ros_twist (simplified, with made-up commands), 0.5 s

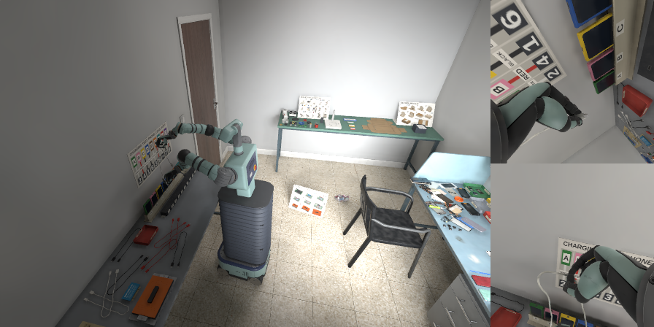R 549 171 1312, 11 62 -77, 99 -2 13, 0, tips 14 34 90, 16 45 91, 5 38 54. L 541 194 1031, -20 93 -31, -98 -21 1, 2, tips 9 -29 104, 16 -41 105, 4 -46 105. Base. Camera -464 1369 2147, 26 -79 -55, -95 -30 -1

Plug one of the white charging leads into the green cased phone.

right_twist: {linear: {x: -0.007, y: -0.001, z: 0.004}, angular: {x: 0.00, y: -0.01, z: 0.00}}
right_gripper: {position: 0.000}
right_thumb: {thumb_x: 0.000, thumb_y: 0.000, thumb_z: 0.000}
right_index: {index_x: 0.000, index_y: 0.000, index_z: 0.000}
right_middle: {middle_x: 0.000, middle_y: 0.000, middle_z: 0.000}
left_twist: {linear: {x: -0.006, y: -0.001, z: 0.004}, angular: {x: 0.00, y: 0.00, z: 0.00}}
left_gripper: {position: 0.000}
left_thumb: {thumb_x: 0.000, thumb_y: 0.000, thumb_z: 0.000}
left_index: {index_x: 0.000, index_y: 0.000, index_z: 0.000}
left_middle: {middle_x: 0.000, middle_y: 0.000, middle_z: 0.000}
cmd_vel: {linear: {x: 0.051, y: 0.062}, angular: {z: 0.203}}
